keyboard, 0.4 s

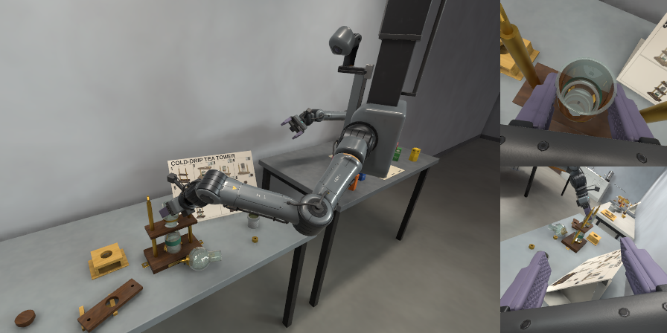R 226 382 1285, -57 9 -82, -66 -65 38, 81. L -254 544 765, -60 64 48, 62 0 78, 57. Base. Camera 757, 2 42 90, 100 -5 0

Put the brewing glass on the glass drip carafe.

L> f22 w1 x10
